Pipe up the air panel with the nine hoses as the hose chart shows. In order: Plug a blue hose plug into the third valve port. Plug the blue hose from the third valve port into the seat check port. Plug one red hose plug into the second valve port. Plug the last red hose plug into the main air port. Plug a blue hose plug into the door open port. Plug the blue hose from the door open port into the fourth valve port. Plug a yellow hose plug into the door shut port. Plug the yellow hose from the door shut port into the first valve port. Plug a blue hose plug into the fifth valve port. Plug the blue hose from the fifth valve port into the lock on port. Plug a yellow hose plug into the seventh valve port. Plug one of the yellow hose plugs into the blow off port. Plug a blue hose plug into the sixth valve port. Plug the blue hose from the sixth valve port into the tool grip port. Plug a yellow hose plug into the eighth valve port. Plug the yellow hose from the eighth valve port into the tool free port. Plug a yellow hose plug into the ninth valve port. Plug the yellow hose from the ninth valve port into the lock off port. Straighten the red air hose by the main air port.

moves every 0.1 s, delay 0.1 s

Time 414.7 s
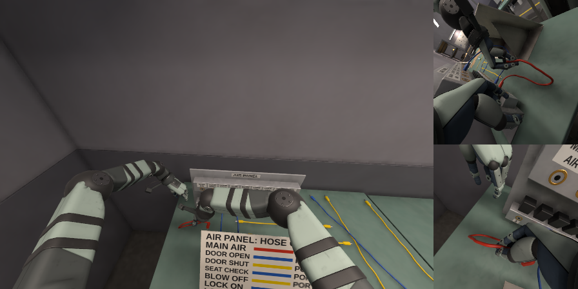C534 R476667331457586472524541588000t513535605i520542606m505539606r492535550e545582298 L457659358504600509406501535026t513487604i513434606m505463562r492466555e424573304

hold
hold
hold
hold
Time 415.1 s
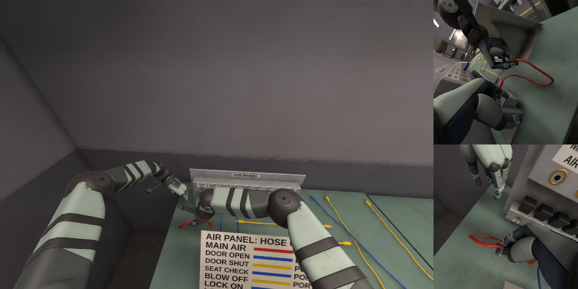C534 R476667331457586472524541588000t513535605i520542606m505539606r492535550e545582298 L457660358504600509406501535026t513487604i513434606m505463562r492466555e424574304

L500495498
L500490498
L501485497
R501499498 L501481497
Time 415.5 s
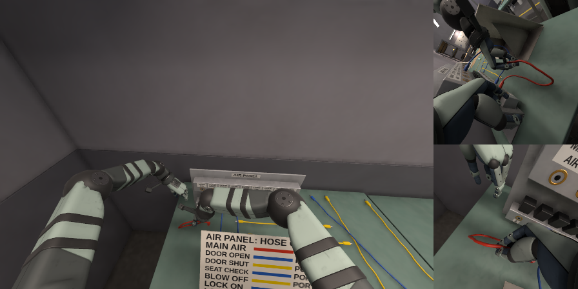C534 R476667331457586472524541588000t513535605i520542606m505539606r492535550e545582298 L457658358504600509406501535026t513487604i513434606m505463562r492466555e423572304

L500476497
L499473496
L498471495501498499500
L496471495502496498500
